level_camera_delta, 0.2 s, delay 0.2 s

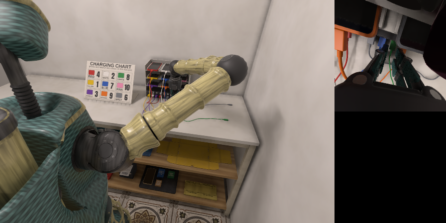R 69 587 1113, 3 99 16, 98 0 -18, 21. Base. Camera 1392, 1 54 84, 100 -3 0

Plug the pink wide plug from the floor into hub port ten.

R507466467500505500527 B500500500
